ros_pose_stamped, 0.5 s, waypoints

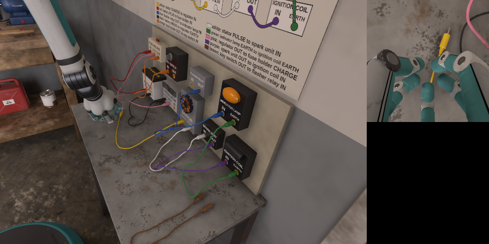R 543 -24 54, 42 32 -85, 31 -93 -19, 25, tips 0 -21 146, 19 -6 145, 13 17 145, -12 16 145, -18 -6 145. Base. Camera 216 -711 553, 59 55 -59, 71 -70 5
pose: {position: {x: 0.5432, y: -0.0242, z: 0.0544}, orientation: {x: -0.952, y: -0.129, z: -0.241, w: 0.135}}
gripper: {position: 0.0249}
thumb: {thumb_x: 0.0000, thumb_y: -0.0205, thumb_z: 0.1455}
index: {index_x: 0.0188, index_y: -0.0061, index_z: 0.1449}
middle: {middle_x: 0.0125, middle_y: 0.0167, middle_z: 0.1452}
ring: {ring_x: -0.0117, ring_y: 0.0161, ring_z: 0.1450}
little: {little_x: -0.0178, little_y: -0.0057, little_z: 0.1451}
base: {forward: 0.0000, left: 0.0000, turn_left: 0.000}

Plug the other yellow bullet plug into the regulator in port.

pose: {position: {x: 0.5746, y: -0.0075, z: 0.0472}, orientation: {x: -0.928, y: -0.060, z: -0.340, w: 0.139}}
gripper: {position: 0.0279}
thumb: {thumb_x: 0.0000, thumb_y: -0.0214, thumb_z: 0.1465}
index: {index_x: 0.0216, index_y: -0.0068, index_z: 0.1470}
middle: {middle_x: 0.0130, middle_y: 0.0175, middle_z: 0.1463}
ring: {ring_x: -0.0134, ring_y: 0.0177, ring_z: 0.1463}
little: {little_x: -0.0211, little_y: -0.0064, little_z: 0.1465}
base: {forward: -0.0001, left: 0.0000, turn_left: 0.000}
